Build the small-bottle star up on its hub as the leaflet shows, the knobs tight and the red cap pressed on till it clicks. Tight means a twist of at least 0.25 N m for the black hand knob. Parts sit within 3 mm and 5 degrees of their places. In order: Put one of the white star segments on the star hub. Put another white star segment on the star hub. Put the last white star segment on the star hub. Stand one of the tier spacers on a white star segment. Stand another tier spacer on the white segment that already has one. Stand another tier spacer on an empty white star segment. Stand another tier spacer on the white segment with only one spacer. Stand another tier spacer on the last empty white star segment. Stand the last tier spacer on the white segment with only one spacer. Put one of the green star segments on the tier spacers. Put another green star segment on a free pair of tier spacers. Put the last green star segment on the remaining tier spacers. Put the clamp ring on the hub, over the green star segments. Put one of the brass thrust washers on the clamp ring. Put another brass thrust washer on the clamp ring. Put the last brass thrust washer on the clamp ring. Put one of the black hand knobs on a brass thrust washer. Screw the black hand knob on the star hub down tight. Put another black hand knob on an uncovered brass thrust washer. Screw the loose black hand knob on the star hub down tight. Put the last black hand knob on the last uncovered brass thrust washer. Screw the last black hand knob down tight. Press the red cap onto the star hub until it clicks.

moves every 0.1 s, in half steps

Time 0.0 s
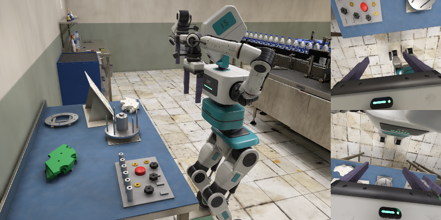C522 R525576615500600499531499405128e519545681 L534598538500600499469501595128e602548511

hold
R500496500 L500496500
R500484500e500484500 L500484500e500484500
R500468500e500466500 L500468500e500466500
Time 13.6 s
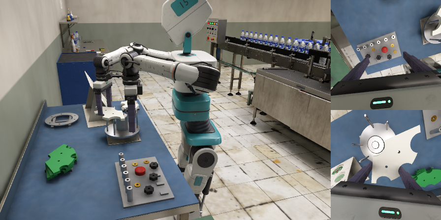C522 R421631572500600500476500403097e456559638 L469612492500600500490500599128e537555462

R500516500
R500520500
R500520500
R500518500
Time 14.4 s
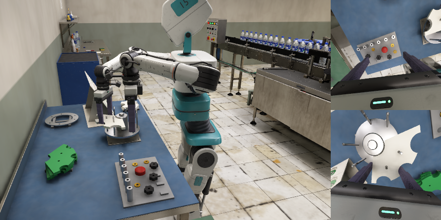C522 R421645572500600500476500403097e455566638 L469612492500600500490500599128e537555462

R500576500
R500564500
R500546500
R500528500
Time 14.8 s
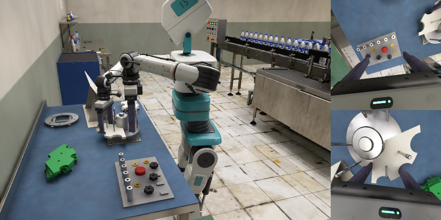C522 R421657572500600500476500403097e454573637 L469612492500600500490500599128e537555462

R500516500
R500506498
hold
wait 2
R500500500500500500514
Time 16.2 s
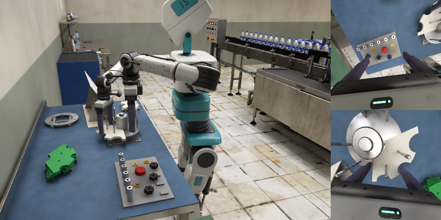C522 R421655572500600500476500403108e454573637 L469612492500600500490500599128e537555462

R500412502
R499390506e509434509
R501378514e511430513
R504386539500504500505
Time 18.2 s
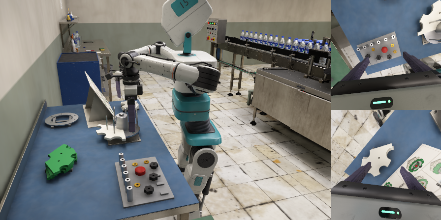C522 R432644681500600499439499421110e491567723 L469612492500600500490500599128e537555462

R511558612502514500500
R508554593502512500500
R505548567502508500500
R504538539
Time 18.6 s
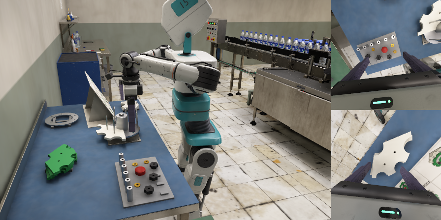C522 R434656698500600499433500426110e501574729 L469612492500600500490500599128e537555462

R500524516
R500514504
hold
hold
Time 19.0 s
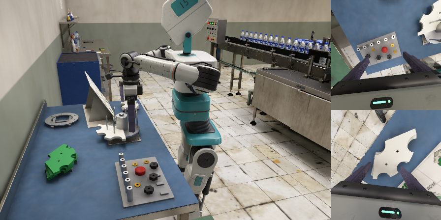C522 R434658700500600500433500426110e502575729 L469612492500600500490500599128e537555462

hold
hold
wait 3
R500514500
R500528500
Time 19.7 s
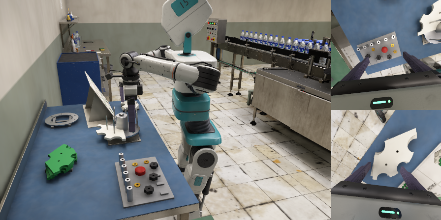C522 R434660699500600500433500426110e501575729 L469612492500600500490500599128e537555462

R500530500
R500524500
R500518500
R500512500500500500460
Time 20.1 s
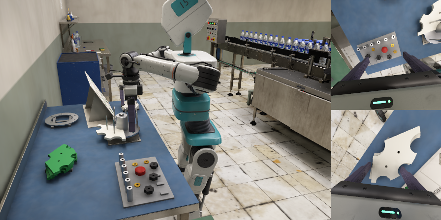C522 R434665699500600500433500426110e500576728 L469612492500600500490500599128e537555462

R500506500500500500460
R500502500500500500460
R500500500500500500460
R500500500500500500490
R500500500500500500490
R500500500500500500490
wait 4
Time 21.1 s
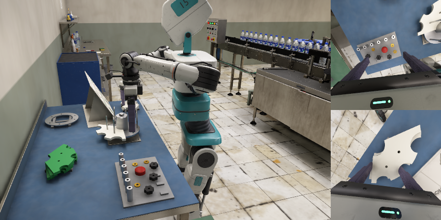C522 R434665700500600500433500426097e500576728 L469612492500600500490500599128e537555462

R500480500
R500456496500502500500
R503434470500514500500
R506422440500530500500e492478495
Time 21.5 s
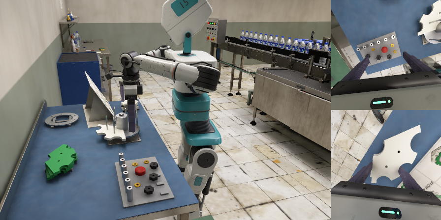C522 R435657697500600500430500429097e501575728 L469612492500600500490500599128e537555462

R510424408500548500500e473466485
R514430387500560500500
R515440377498562498500
R515448373498560498500
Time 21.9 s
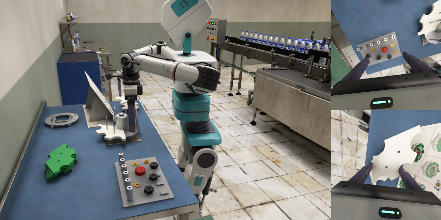C522 R437641671500600501405500468097e493567724 L469612492500600500490500599128e537555463

R515454371498558500500
R516456369498556502500e434450437
R516458365498556500500e433446425
R514462365498556500500e435450413
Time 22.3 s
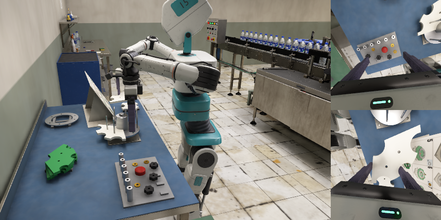C522 R441632642500600502401500511097e477557709 L469612492500600500490500599128e537555463

R514468365496558500500e441456405
R514470365496560502500e450456398
R513476371498564502500e459460395
R512484381498562502500e468468398
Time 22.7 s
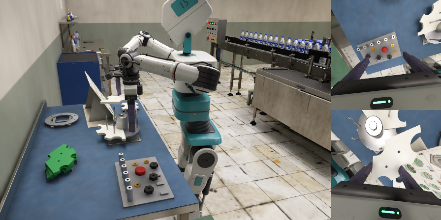C522 R443626617500600501413500549097e466547687 L469612492500600500490501599128e537555463

R510496405498548502500e478482417
R507508432498530502500e486492440
R502514464496514500500
R499514488
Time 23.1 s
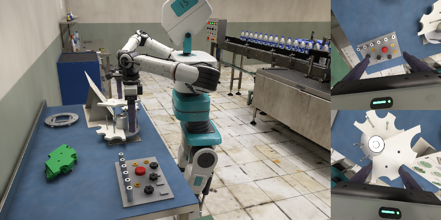C522 R445627602500600501428500569097e462545673 L469612492500600500490500599128e537555463

R500510500
hold
R500500500500500502500
hold
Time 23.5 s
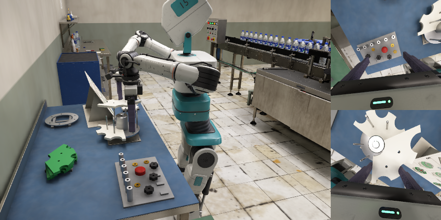C522 R445629602500600500428500569097e461545673 L469612492500600500490500599128e537555462

R498498500
hold
hold
hold
R500508500
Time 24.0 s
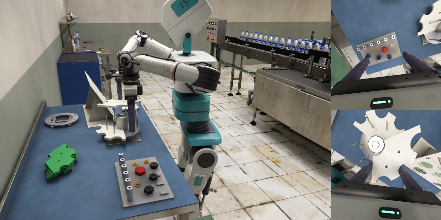C522 R445629602500600500428500569097e461545673 L469612492500600500490500599128e537555462

R500518500
R500522500
R500520498
R500518498
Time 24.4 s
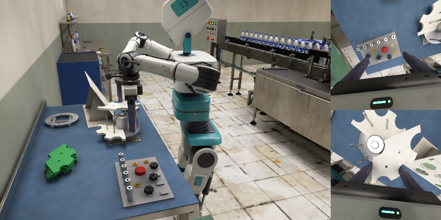C522 R445634601500600500428500569097e460547672 L469612492500600500490500599128e537555462

R500518500
R500520502
R500524500
R500540500
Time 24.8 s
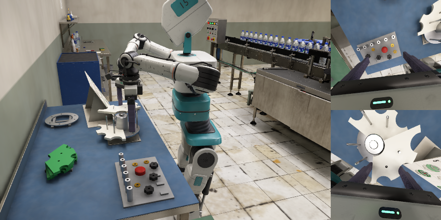C522 R444638602500600500428500569097e459549672 L469612492500600500490500599128e537555462

R500558500
R500570500
R500570500e488528485
R502558500
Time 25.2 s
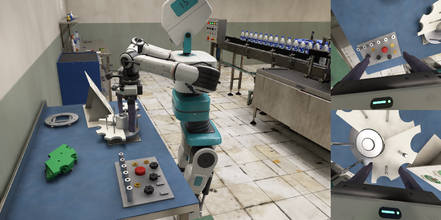C522 R444654602500600500428500569097e456556670 L469612492500600500490500599128e537555462

R500540500
R500524500
R500514500
R500506500
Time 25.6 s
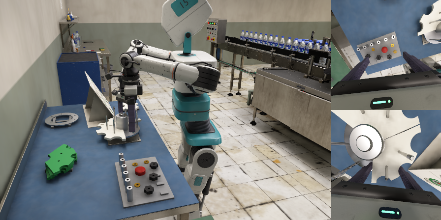C522 R445659602500600500428500569097e455559668 L469612492500600500490500599128e537555462

hold
hold
R500500500500500500514
R500500500500500500511
hold
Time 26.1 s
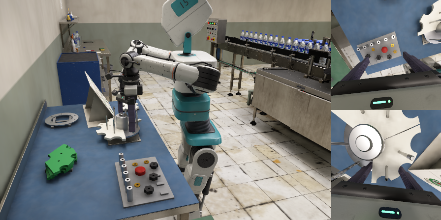C522 R445659602500600500428500569110e455559668 L469612492500600500490500599128e537555462

hold
R500496500
R502482504
R505468511500508500500
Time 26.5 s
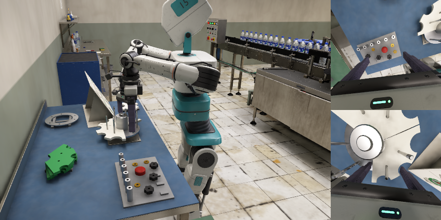C522 R445658602500600500428500569108e455558669 L469612492500600500490500599128e537555462

R511462531500532500500
R518464554502558500505
R521472569500576500500
R520482576500586498500e533470566
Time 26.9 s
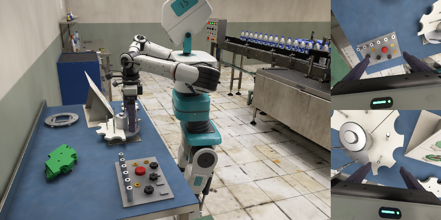C522 R448651610499600500452500588108e460552680 L469612492500600500490500599128e537555462

R517490584500590498500
R515494590502590500497
R510498596502588498500e547518593
R504500599500588498500e552548602
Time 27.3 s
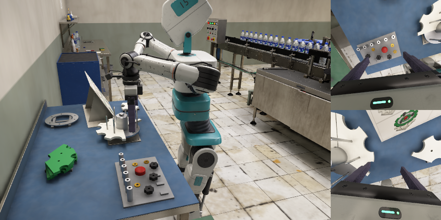C522 R451649629499600500517500599113e470550698 L469612492500600500490500599128e537555462

R498506600502588498500e558562603
R491510602502588500500e562554583
R482512599502590500500e563552571
R476514596502590500500e560550559
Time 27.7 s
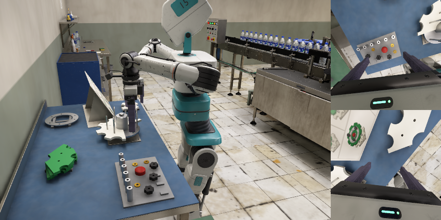C522 R450650653500600499580501560110e484563718 L469612492500600500490500599128e537555462

R472518594502588498500e552534542
R469518585502588498500
R466518575502586500500
R467524567502578500500e521524514
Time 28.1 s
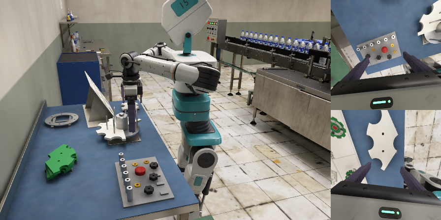C522 R444654672500600499600500497110e494570725 L469612492500600500490500599128e537555462

R472528555502558500500e509522507
R478528540502534500500
R486524521502516502500
R495518506
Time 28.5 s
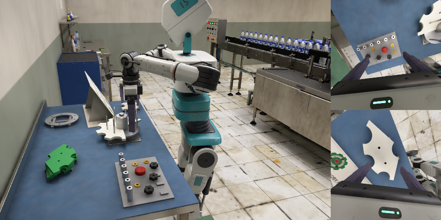C522 R439660681500600500594500467110e496573726 L469612492500600500490500599128e537555462

R500508500
R500502500
hold
hold
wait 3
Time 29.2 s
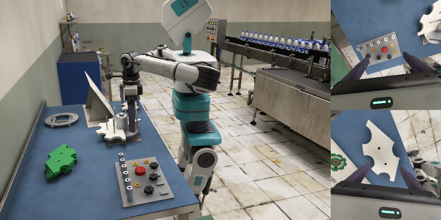C522 R439661681500600500594500467110e495573726 L469612492500600500490500599128e537555462

R500518500
R500532502
R500530502
R500520500
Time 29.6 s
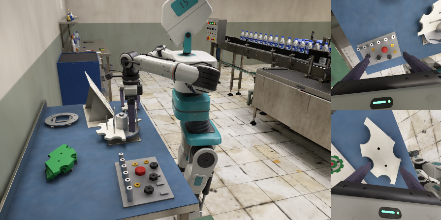C522 R439667681500600500594500467110e494574725 L469612492500600500490500599128e537555462

R500510498
R500504500500500500460
R500500500500500500460
R500500500500500500460
hold
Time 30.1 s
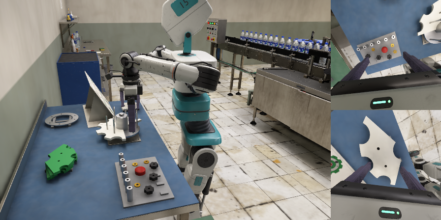C522 R439667681500600500594500467110e494574725 L469612492500600500490500599128e537555462

hold
R500500500500500500490
R500500500500500500490
R500500500500500500490
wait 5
R500480496500498500500
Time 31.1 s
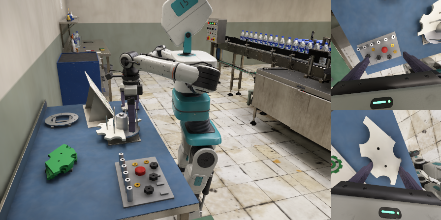C522 R439667681500600500594500467097e494574725 L469612492500600500490500599128e537555462

R503460488500492500500
R510442465500472500500
R514432441500448500500
R518432423500426498500e468468479
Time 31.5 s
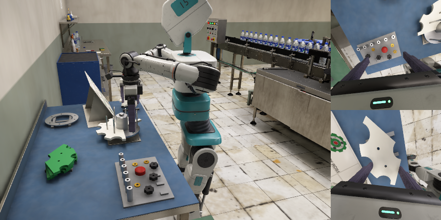C522 R441654672500600500600500495097e493572725 L469612492500600500490500599128e537555462

R523436412500414498500e461462472
R526436402500410500500e454462463
R529436392500410500500e445462452
R530440384500410500500e438456439
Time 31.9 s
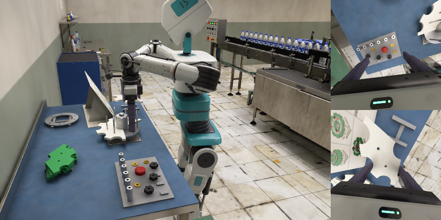C522 R447641650500600501581500559097e483563717 L469612492500600500490500599128e537555462

R531444381500412500500e437452427
R531446377498412500500
R531448377498412498500
R531454377498412498500
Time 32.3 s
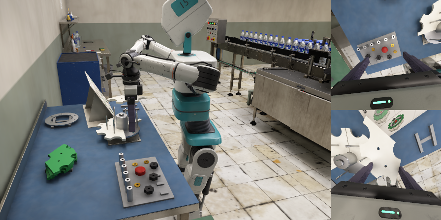C522 R453629623500600501526499597097e469554698 L469612492500600500490500599128e537555463

R531460379498410500500
R528466384498410500500
R526474390498410500500e470488400
R524484400496412500500e477498407
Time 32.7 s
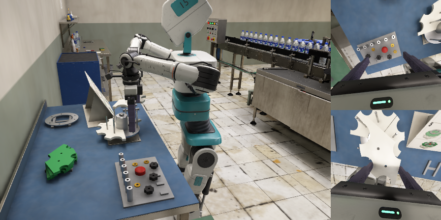C522 R459623598500600502458499591097e460550675 L469612492500600500490500599128e537555463

R521494412496420500500e482508418
R515512431498442500500e487512434
R511524451498466502500
R505526474498486502500
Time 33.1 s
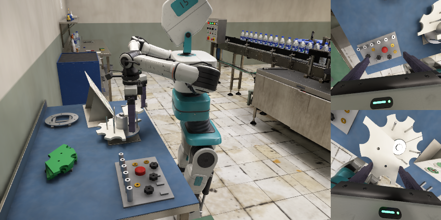C522 R463626585500600501427499568097e456552659 L469612492500600500490500599128e537555462

R501520492
R500510500
hold
hold
hold
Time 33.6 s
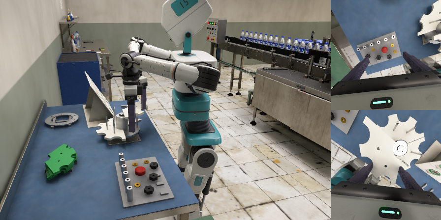C522 R463628585500600501427499568097e456554659 L469612492500600500490500599128e537555462

hold
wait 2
R500510500498500500500
R500520500
R500522500
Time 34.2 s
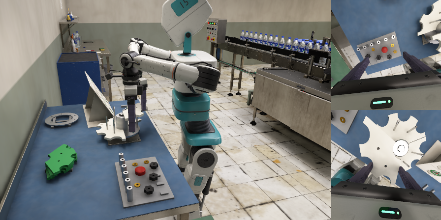C522 R463631585500600500427500569097e455555659 L469612492500600500490500599128e537555462

R500520498
R500520498
R500520500
R500522500
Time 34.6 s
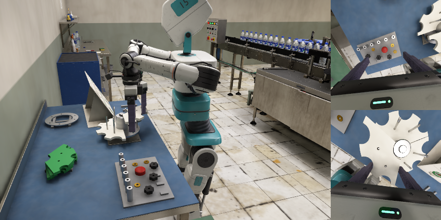C522 R463635584500600500427500568097e455557658 L469612492500600500490500599128e537555462

R500530500
R500550500
R500566500
R500566500
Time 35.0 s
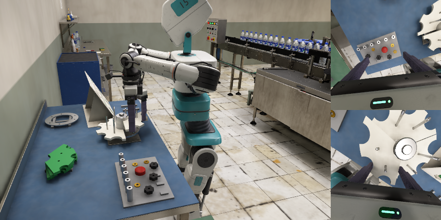C522 R463647585500600500427500569097e453563657 L469612492500600500490500599128e537555462

R500556500
R500540500
R500526500
R500518500
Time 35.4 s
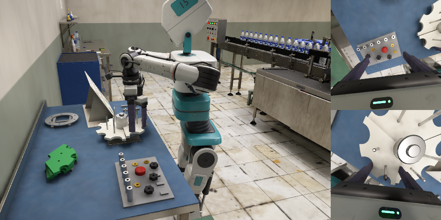C522 R463655585500600500427500568097e452568656 L469612492500600500490500599128e537555462

R500514500
R500508498
hold
R500498500
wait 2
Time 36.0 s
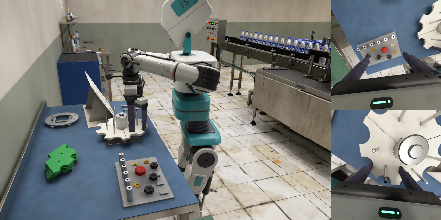C522 R463657584500600500427500568097e452569656 L469612492500600500490500599128e537555462

hold
L500476500
L500452500
L500444500
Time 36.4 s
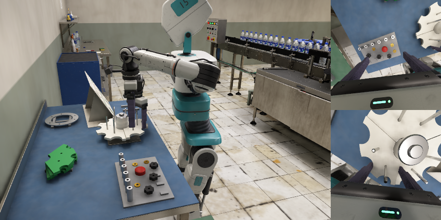C522 R463657584500600500427500568097e452569656 L469605492500600500490500599128e537553463

L500450500
L500466500
L500480500
L500492500
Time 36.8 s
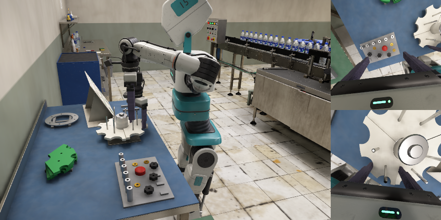C522 R463657584500600500427500568097e452569656 L469599492500600500490500599128e537549465

hold
hold
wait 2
L502500496502498502500
L505498494502496502500
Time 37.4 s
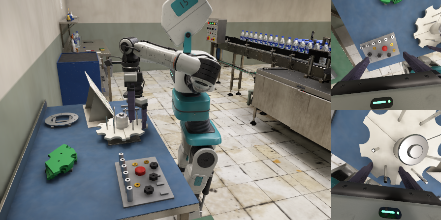C522 R463657585500600500427500568097e452569656 L469599491499600501489499599128e537549465

L505498492502494502500
L505498490504492502500e514502499
L507500489506490503500e518506498
L507498489506490503500e519510496
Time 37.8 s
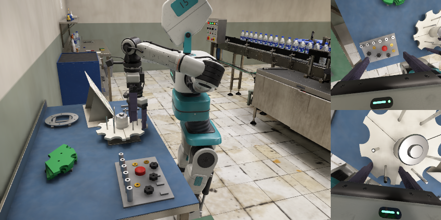C522 R463657585500600500427500568097e452569656 L470598489497600504482496598128e541551464

L507500489506490503500e519516494
L507500489506488505500e521518494
L509502489508486505500e523520494
L509502489510486505500e523522494
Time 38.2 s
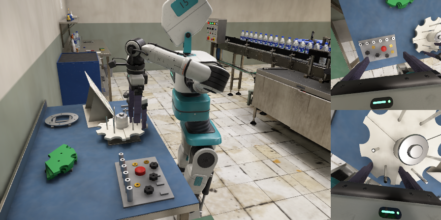C522 R463657585500600500427500568097e452569656 L472598487494599508475491596128e545555462

L507504491512488503500e519524494
L505504494512488503500e519526494
L502506498512488505500e517530494
L500508502514488505500e513528495
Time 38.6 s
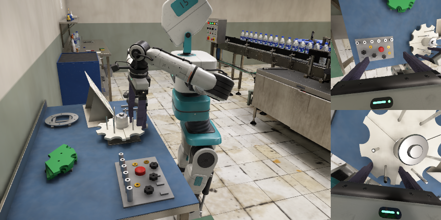C522 R463657584500600500427500568097e452569656 L473600485488598517465479591128e549562461

L497508506514490503500e507530495
L495508510516492504500e503536494
L492508515516492504500
L488506519516494504500e493538493
